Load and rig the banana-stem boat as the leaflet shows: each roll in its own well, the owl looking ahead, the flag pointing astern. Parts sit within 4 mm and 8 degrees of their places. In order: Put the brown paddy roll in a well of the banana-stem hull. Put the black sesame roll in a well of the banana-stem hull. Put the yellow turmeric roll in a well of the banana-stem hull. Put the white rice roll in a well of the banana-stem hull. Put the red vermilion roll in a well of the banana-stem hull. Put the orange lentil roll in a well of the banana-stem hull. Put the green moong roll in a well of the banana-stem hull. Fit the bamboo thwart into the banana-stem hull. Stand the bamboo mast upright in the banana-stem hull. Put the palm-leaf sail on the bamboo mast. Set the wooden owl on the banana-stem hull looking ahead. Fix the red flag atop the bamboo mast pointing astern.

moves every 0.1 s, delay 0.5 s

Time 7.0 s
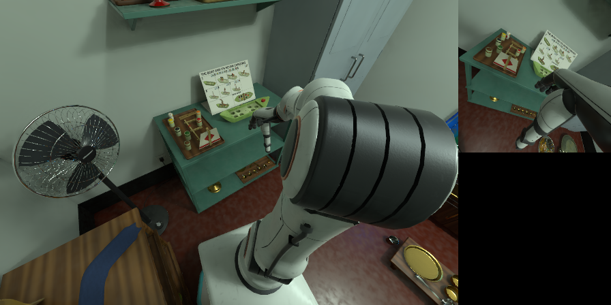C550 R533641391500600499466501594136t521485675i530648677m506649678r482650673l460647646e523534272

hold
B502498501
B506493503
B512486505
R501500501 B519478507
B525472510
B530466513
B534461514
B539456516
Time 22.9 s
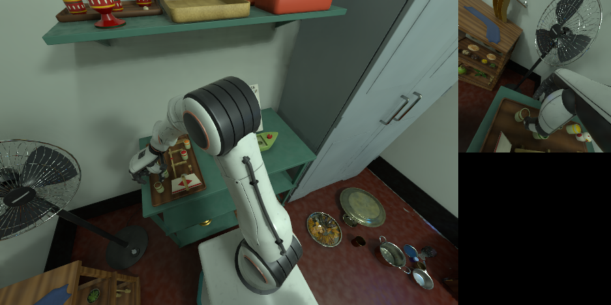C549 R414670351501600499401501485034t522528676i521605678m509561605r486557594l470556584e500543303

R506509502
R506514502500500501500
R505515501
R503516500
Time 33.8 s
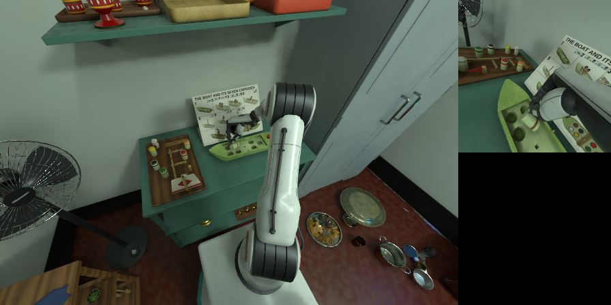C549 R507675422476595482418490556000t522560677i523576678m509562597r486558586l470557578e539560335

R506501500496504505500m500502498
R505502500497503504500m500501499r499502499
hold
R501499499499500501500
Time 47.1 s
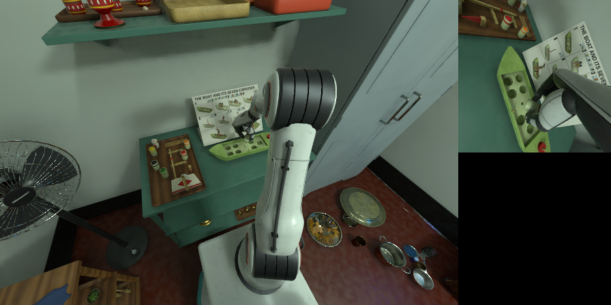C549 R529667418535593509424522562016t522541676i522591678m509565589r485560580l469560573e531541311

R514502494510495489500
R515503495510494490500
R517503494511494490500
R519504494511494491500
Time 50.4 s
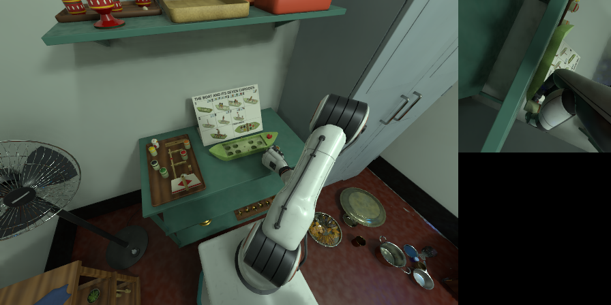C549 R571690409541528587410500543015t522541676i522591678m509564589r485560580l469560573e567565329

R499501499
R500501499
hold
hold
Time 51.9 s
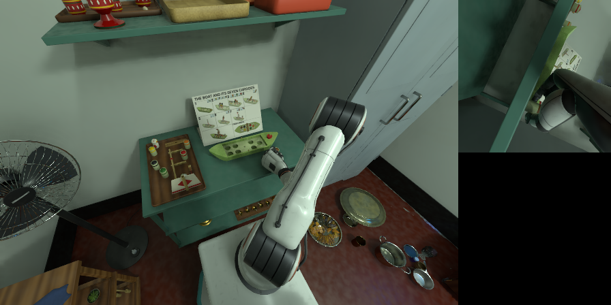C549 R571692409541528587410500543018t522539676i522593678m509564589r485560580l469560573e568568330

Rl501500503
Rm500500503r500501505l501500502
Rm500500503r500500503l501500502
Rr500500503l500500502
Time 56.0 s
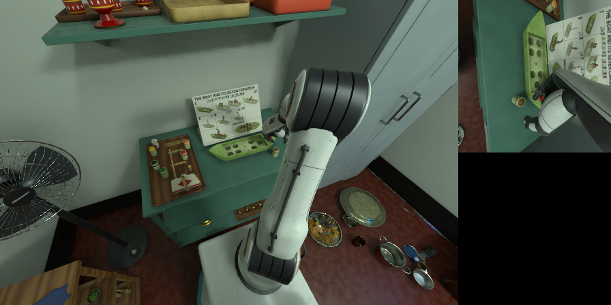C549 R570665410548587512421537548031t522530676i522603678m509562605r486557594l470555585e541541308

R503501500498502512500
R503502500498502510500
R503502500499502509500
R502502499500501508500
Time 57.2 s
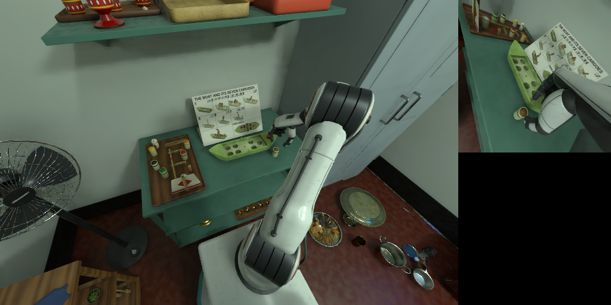C549 R572667411500600499415501552031t522530676i522603678m509562605r486557594l470555585e558553321

R499500498
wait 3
Rt500499501i500502500m500500501
Rt499489502i501512502m499501516
Rt499474502i502528502m498513544
Rt500463499i507533500m497554565
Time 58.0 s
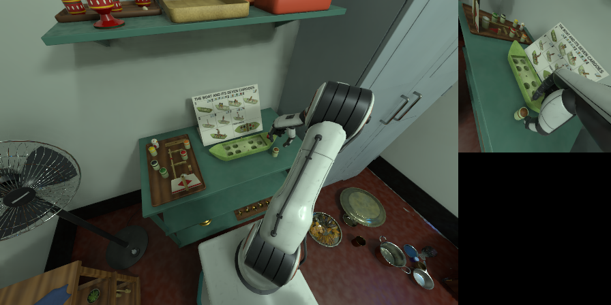C549 R572668411500600499415501552031t522530676i522603678m509562605r486557594l470555585e558553321

Rt501471498i507526498m500582551
Rt501480497i509516497m502570523
Ri505509498m503532502
Ri503504499m502511500
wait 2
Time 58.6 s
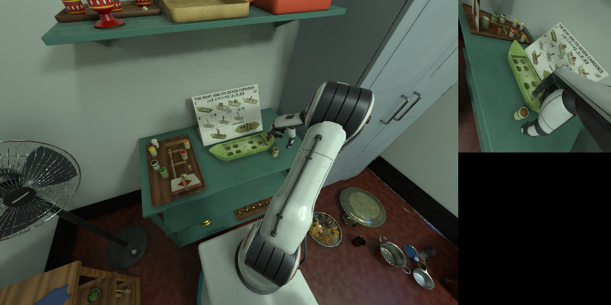C549 R572668411500600499415501552097t521498678i527636680m506595668r486557594l470555585e558553321

R499501499t500505502i500493501m500491500
R499503499t500511502i500487501m500488500
R499506500t500513501i500487500m500489499
R499507500t500511501i500490500m500489500
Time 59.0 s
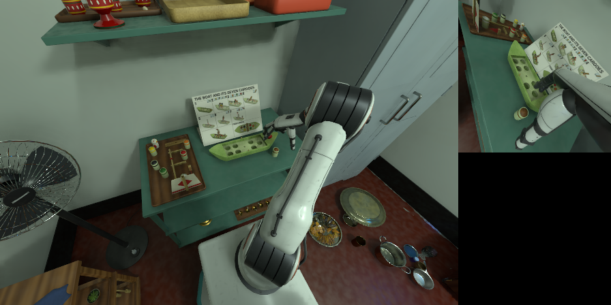C549 R572668411500600499415501552136t522484675i533646678m509646678r486557594l470555585e558553321

R499508500i500489500m500488500
R499509500t500502498i500488500m500488500
R499510500t499502498i500489500m500488500
R499510499t499508499i500489500m500488500
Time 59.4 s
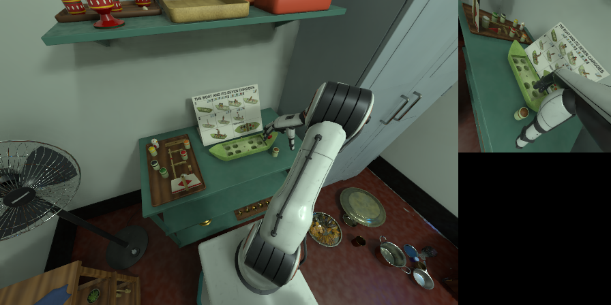C549 R571668411500600499415501552131t522489676i533640678m509641678r486557594l470555585e558554321

R499510498t500511500i500488500m500488500
R499510499t500511500i500488500m500488500
R499509499t500511500i500488500m500488500
R500509499t500511500i500495500m500489500
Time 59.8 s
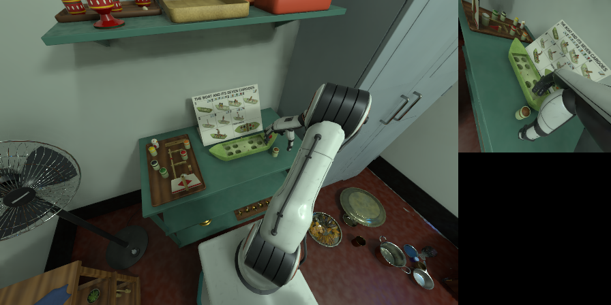C549 R571673411500600499415501552102t522501677i533622678m509625678r486557594l470555585e559556323

R500509499t500511500i500494500m500495500
R500508499t500511500m500497500
R499506499t500511500
R499505499t500502500i500498500m500497500r500500499l500500499
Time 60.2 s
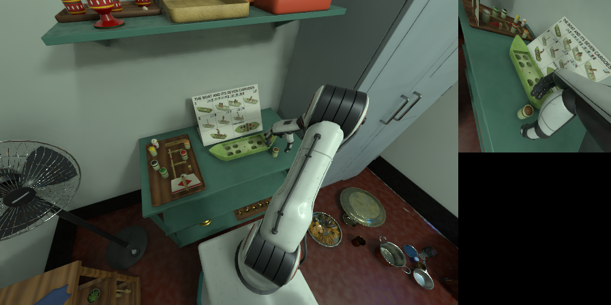C549 R571678411500600499415501552074t521513677i533607678m509609678r486557594l470555585e560557325

R500504499t500501500i501500500m500499500l500501500
R500503499t500501500
Rt500504500i500501500m500501500
R499500499
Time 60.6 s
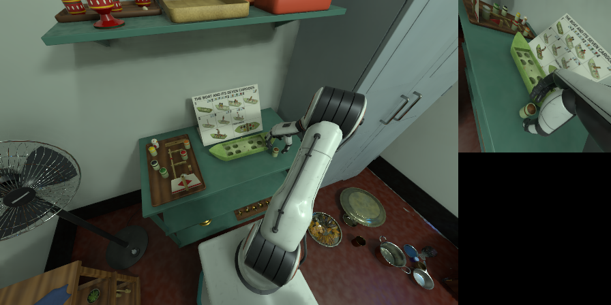C549 R571682411500600499415501552055t521525677i533601678m509601678r486557594l470555585e560559326

Rl500499500
hold
Rt500503500i500496500m500497500
Rt500506500i500494500m500495500r500500501
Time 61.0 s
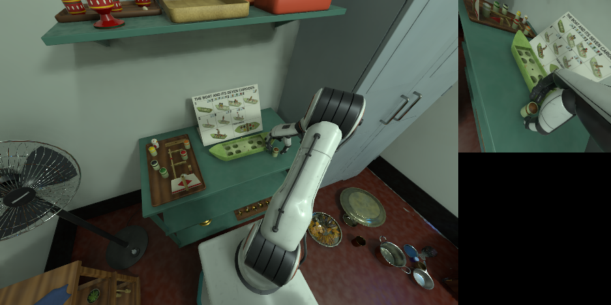C549 R571684411500600499415501552048t521530677i534600678m509599678r486557593l470556585e561560327

Ri500494500m500495500
Rt500505500i500494500m500495500
Rt500505500i500494500m500495500
Rt500505500i500494500m500495500
Rt500505500i500494500m500495500
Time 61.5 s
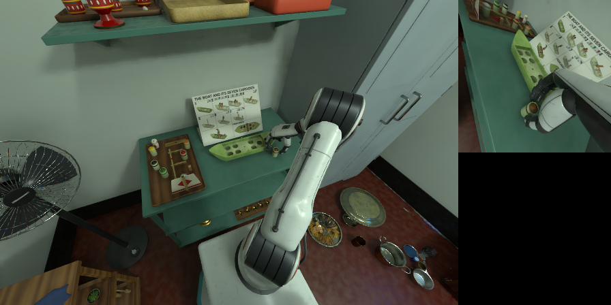C549 R571684411500600499415501552045t521533677i534599678m509599678r486557593l470555585e561560327

Rt500502499i500498499m500499499
Rt500506498i499497499m500498499r500500498l501501498
Rt501511497i499496498m500497498r500500496l501501496
Rt501511497m500496498r500500496
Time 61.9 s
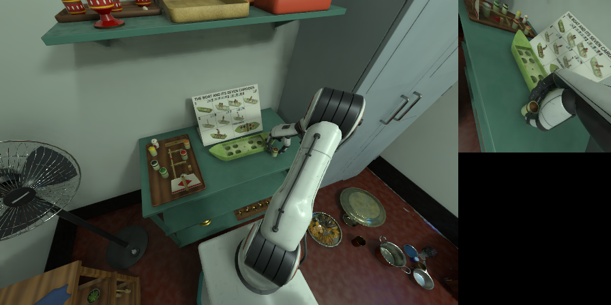C549 R571684411500600499415501552029t522541677i534590678m509592678r486557594l470555585e561560327

Ri499494498m500495498r500500496l501501496
Rr500500496l501501496
Rr500500496
Rr500501496l500501497
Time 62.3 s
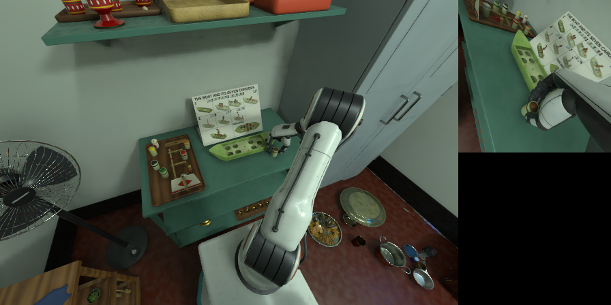C549 R571684411500600499415501552028t521541677i534588678m509591678r486557594l470555584e561560327

R500497499r500501496l500500497
R499490499r500501496l500501497
R499482499
R499473499r499501497l500501498
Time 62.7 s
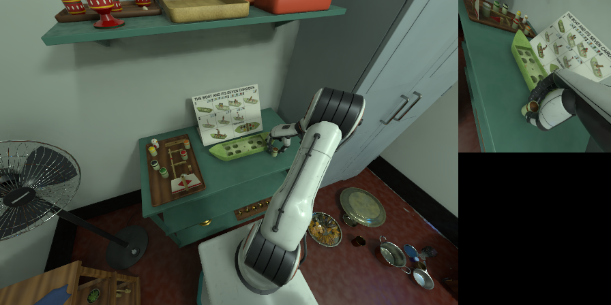C549 R571684411500600499415501552026t522542676i534588678m509590678r486557588l470557579e561560327

R499468500
R493466500r499502498l500501498
R485470500
R473481501499502500500
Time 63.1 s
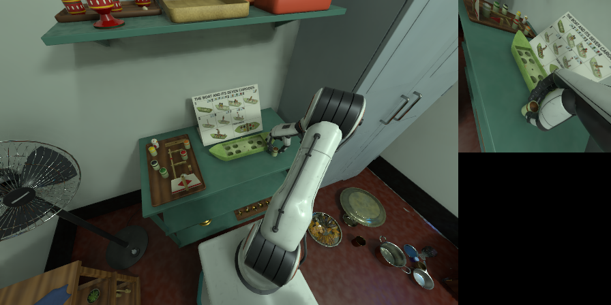C549 R571683411500600499415501552026t522542676i534588678m509590678r486558583l470558575e560559326

R463491503499504500500r500502499
R458496505500504500500
R456497505501503500500
R455498505501503501500
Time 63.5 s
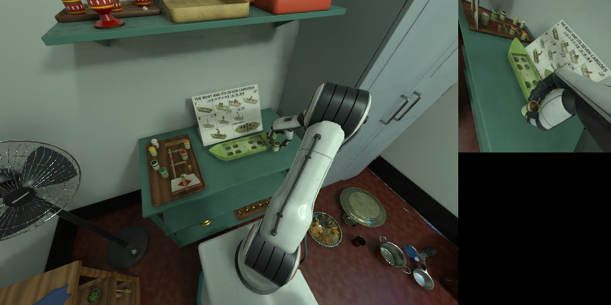C549 R569668412500600500415500552026t522542676i534588678m509590678r486559580l469559572e556552321

R454499505500504501500
R455499505500504500500
R455500505501504500500
R455499505501504501500
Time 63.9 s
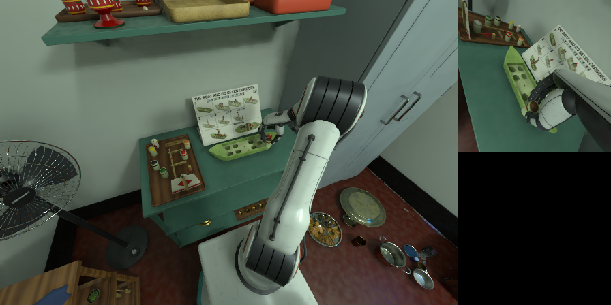C549 R553665414501600499418501557026t522542676i534588678m509590678r486561579l469559572e548548318

R456499504501503501500
R456499503501503501500
R457499503501504500500
R461500504501504500500
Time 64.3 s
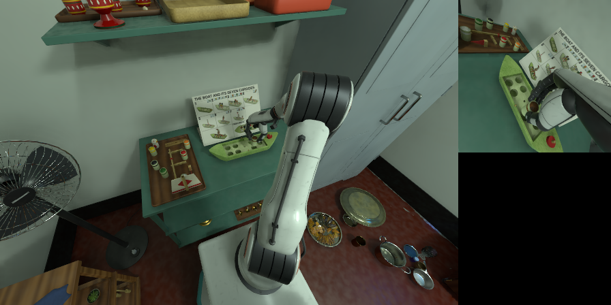C549 R534665416501600498421502561026t522542676i534588678m509590678r486561579l469559572e540546317

R467502504501503501500
R476508503501502501500
R485514501
R493518500
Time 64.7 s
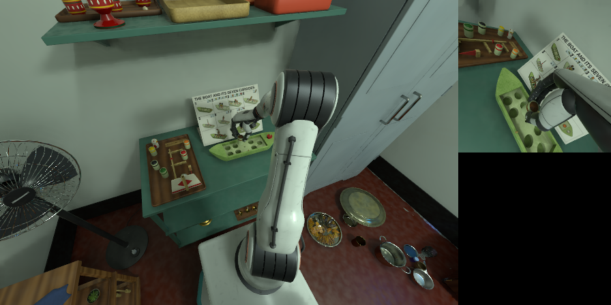C549 R514665418500600498424502565026t522542676i534588678m509590678r486561579l469559572e533545316

R498518499
R500514499
R500510498
R501505499
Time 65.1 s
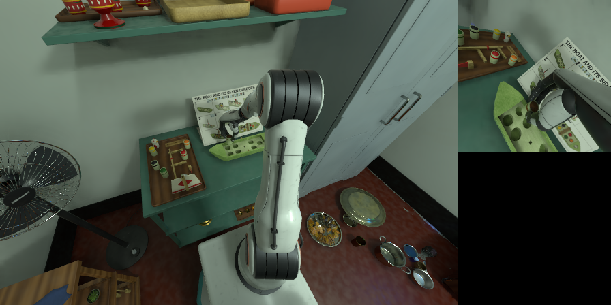C549 R502667420501600498427502568026t522542676i534588678m509590678r486561579l469559572e530545317

hold
hold
hold
R500499499
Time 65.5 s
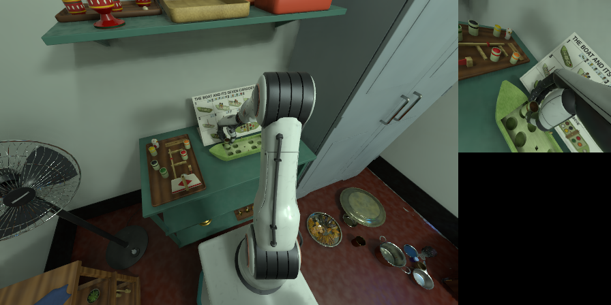C549 R500674420500600498427501569026t522542676i534588678m509590678r486561579l469559572e529548321

hold
hold
R501499500
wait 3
R500500499
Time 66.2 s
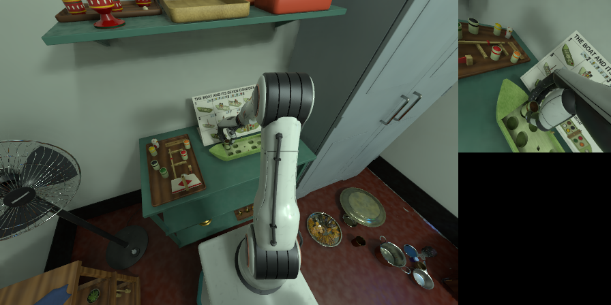C549 R500676420500600499427501568026t522542676i534588678m509590678r486561579l469559572e529548322

R500502499
R500503500
R501503500
hold
R501501499
hold
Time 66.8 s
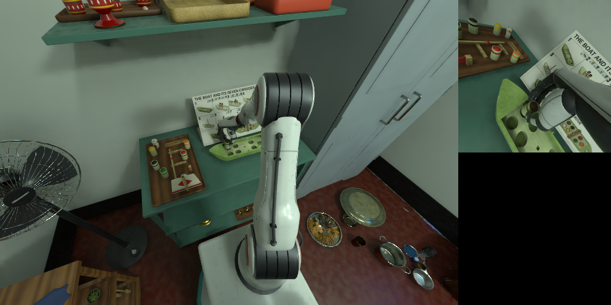C549 R500676420500600499427501568026t522542676i534588678m509590678r486561579l469559572e529548322

R500500499
hold
hold
R500500499
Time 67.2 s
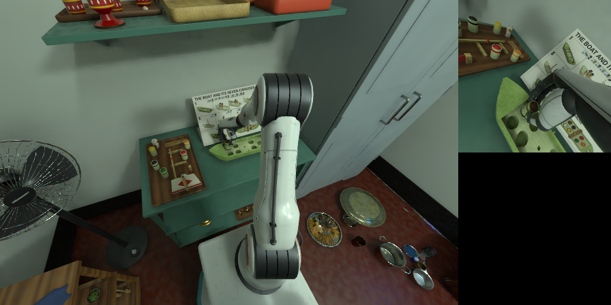C549 R501678420500600499427501568026t522542676i534588678m509590678r486561579l469559572e529549323

R501501500
R501502499
R501501499
R500501499
R500501499
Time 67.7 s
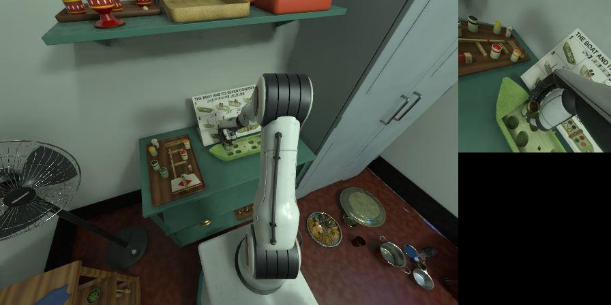C549 R501678420500600499427501568026t522542676i534588678m509590678r486561579l469559572e529549323

R500501499
hold
hold
hold
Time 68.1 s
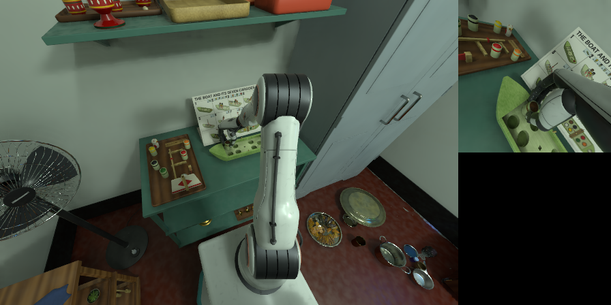C549 R501679420500600499427501568026t522542676i534588678m509590678r486561579l469559572e529549324

R500500499
R500501499
R500503499
R500503499
R500503499
R500502499
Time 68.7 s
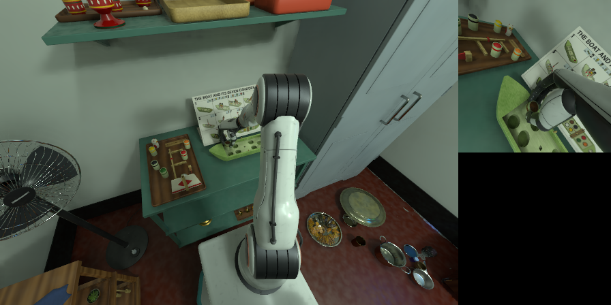C549 R501680420500600499427501568026t522542676i534588678m509590678r486561579l469559572e529550324

R500502499
hold
R500501499
R500501500
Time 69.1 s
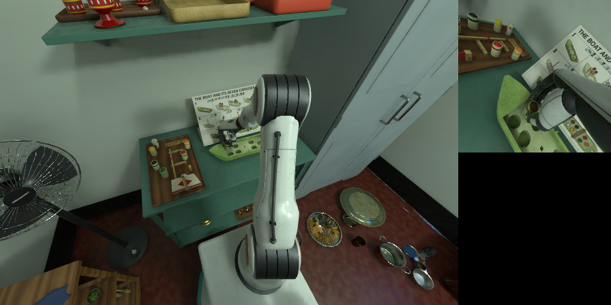C549 R501681420500600499427501569026t522542676i534588678m509590678r486561579l469559572e529550325

hold
hold
hold
Rt500505499i500498500m500498500
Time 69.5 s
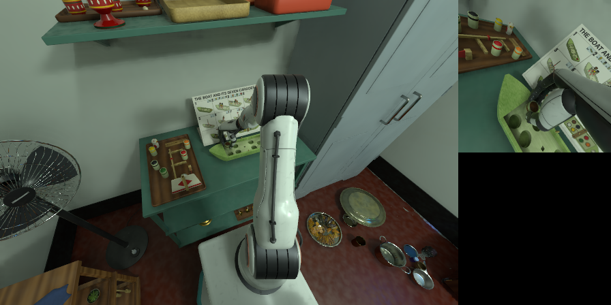C549 R501682420500600499427501568026t522542676i533588678m509590678r486561579l469559572e529551325

Rt500501500i500500501m500499500
Rt500499500i500501500m500501500
Rt500499500i500502500m500502500
Rt500499500i500504500m500503500
Rt500498499i500505500m500504500
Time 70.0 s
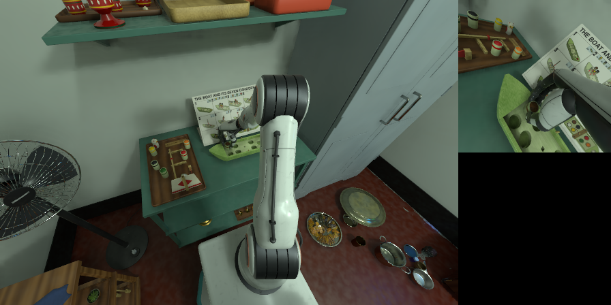C549 R501682421500600499427501568026t522541676i533588678m509589677r486561579l469559572e529551326

R500500499t500496500i500510500m500508501r500498505l501498505
Ri501511501m500509502l500498505
Rt500499500i501511501m500509502r500498509l501498508
Ri501509501m500507502r500498507l501498506
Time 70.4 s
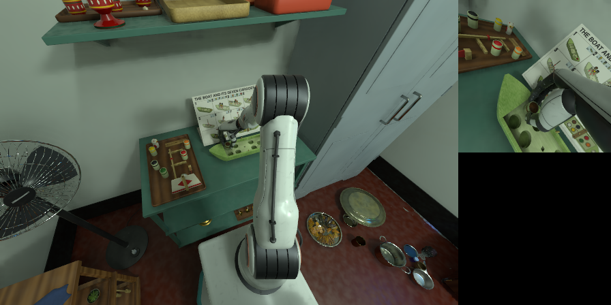C549 R501682421500600499427501568029t521538677i533588678m509590677r486561579l469559572e529551326

Ri501508501r500500505l500500504
Rm499504502r500500503l500500502
Rr500500503l500500503
Ri502505501l501500502
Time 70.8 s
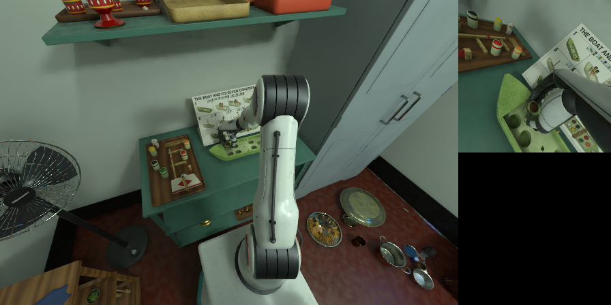C549 R501682421500600499427501569039t521535677i533594677m509596677r486559584l469557576e529551325

Rm500502501r500499502l501499502
R500498498
R500491498i501503501m501501501
R500481499m501498500
R501472499i499496500m500496499
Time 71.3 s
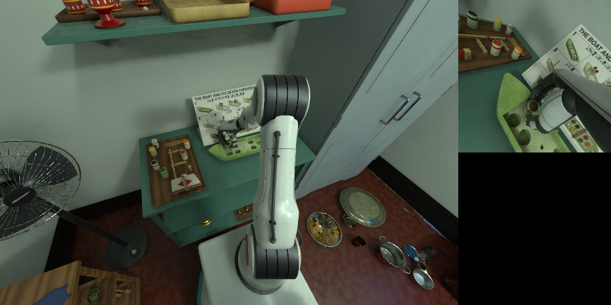C549 R501682421500600499427500569043t521536676i533599678m508600678r486558593l469556584e529551325

R498468498i499495500m500497499
R492469497500499500500
R481476493500497500500
R469488489500496500500
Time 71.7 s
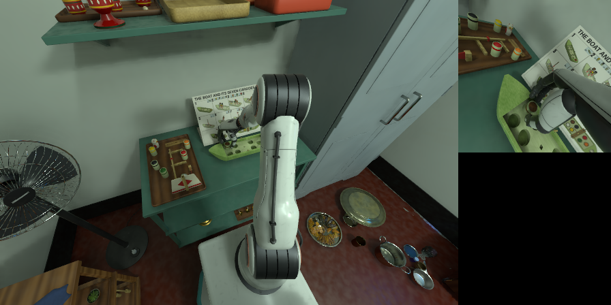C549 R501680420500600499427501569045t521536676i535602678m509601679r486557594l470555585e529550324

R461496485499495500500
R459499484499494500500
R459499484500494500500
R459500484500494500500
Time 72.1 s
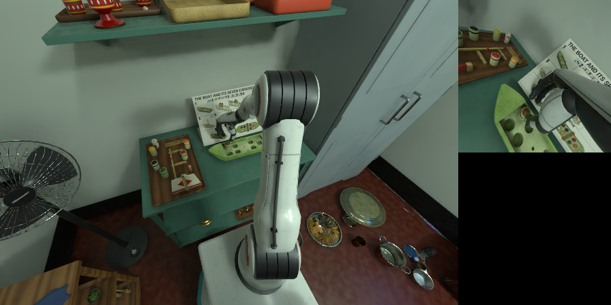C549 R498667420500600500426500568041t521536676i534597679m509598678r486557594l470555585e529545318

R459501484500494501500
R458500485500494501500
R458499485500494501500
R458499485500494501500
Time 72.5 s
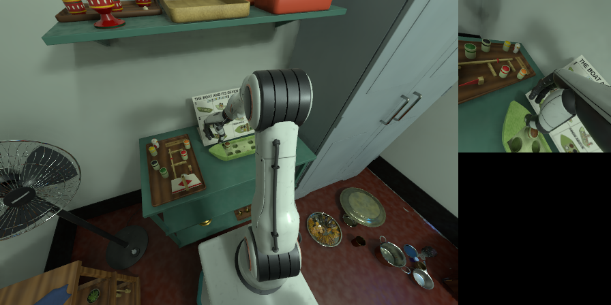C549 R482665414501600499421501562041t521536676i534597679m509598678r486557594l470555585e524544315

R458499484500495501500
R458500484501495501500
R459500484501494501500
R459499484500494501500
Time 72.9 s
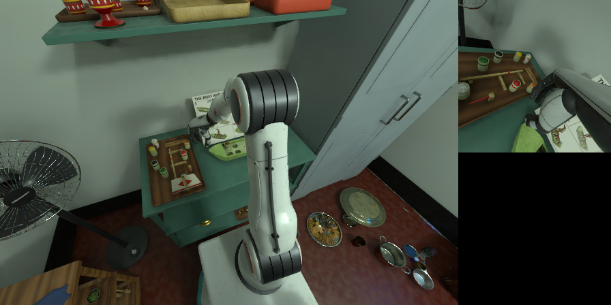C549 R463666408501600499416502554041t521536676i534597679m509598678r486557594l470555585e518544313

R458499484500494501500
R458499484500494501500
R460499484500494501500
R459498485500494501500
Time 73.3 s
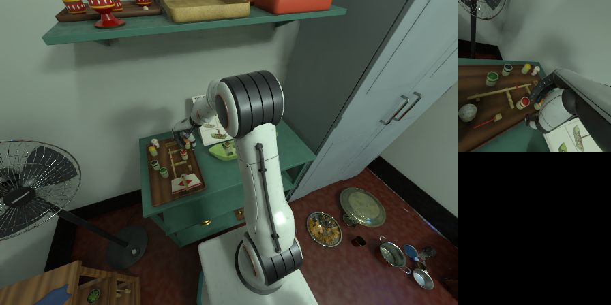C549 R443666400501600499411501546041t521536676i534597679m509598678r486557594l470555585e510545313

R458499484500495501500
R459499485500495501500
R465503486500495502500
R474509489500496502500
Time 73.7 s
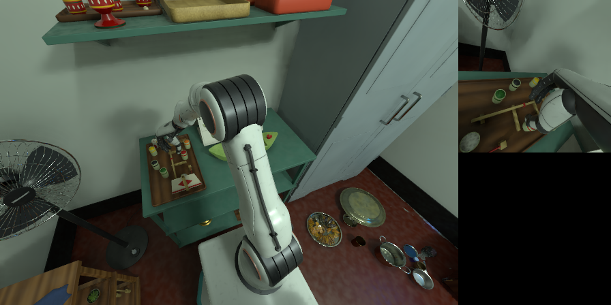C549 R427666394502600499408502539041t521536676i534597679m509598678r486557594l470555585e505546313

R485516493500498501500
R493521497500499501500
R499522499
R501520499
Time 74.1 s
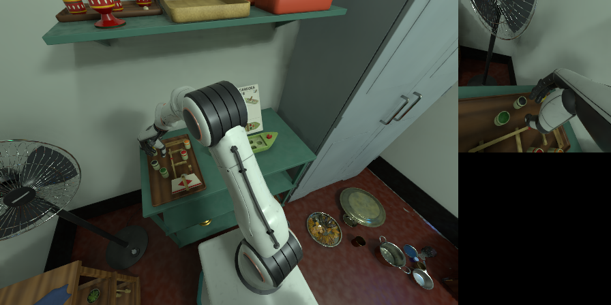C549 R407667387502600499405502530041t521536676i534597679m509598678r486557594l470555585e495551314

R501516500
R501513500
R502508500
R502502499
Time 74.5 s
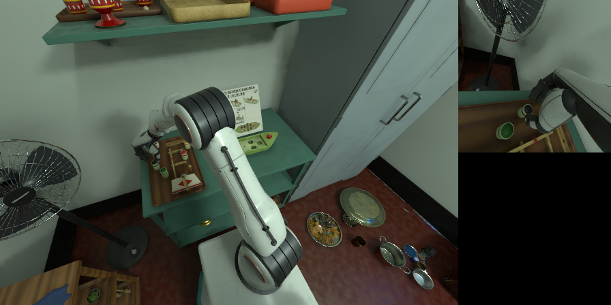C549 R402676385501600499404502528041t521536676i534597679m509598678r486557594l470555585e491555317

hold
hold
hold
hold
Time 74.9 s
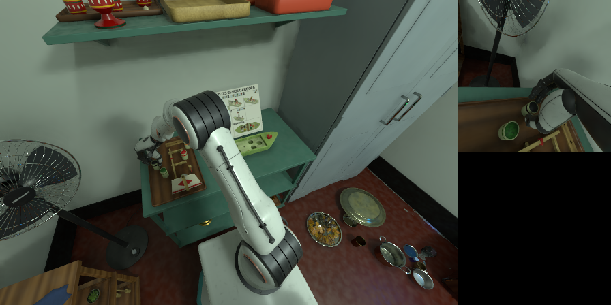C549 R402682385501600499404501528041t521536676i534597679m509598678r486557594l470555585e489557318

hold
hold
R502498500
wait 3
Rt500503501i500493500m500495500
hold
Rt500504500i500493499m500495500
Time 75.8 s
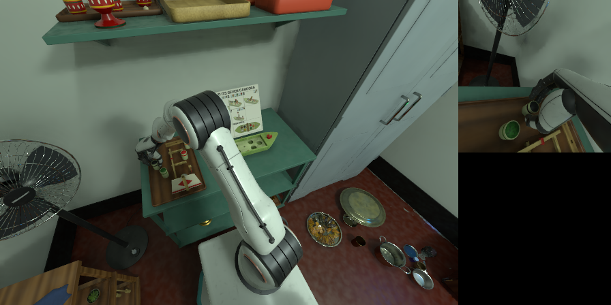C549 R403682385501600499404501528041t521536676i534597679m509598678r486557594l470555585e489557318

Rt500506500i500493500m500494500
Rt500506500i500494500
Rt500501500i500498500m500498500
Rt500505499i499499499m500498499r500500499l500500499
Rt501509497i499497498m500497498r500501496l500501497
